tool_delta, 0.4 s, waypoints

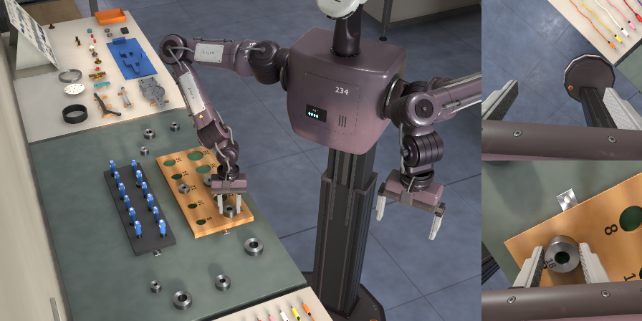R -52 1331 1439, 1 99 -15, -100 0 -3, 44. L 354 950 975, 0 100 0, -86 0 51, 110. Base. Camera 1350, -1 62 79, 100 1 0

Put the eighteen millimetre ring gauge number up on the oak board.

R503500504499483500490 L501500500 B500500500
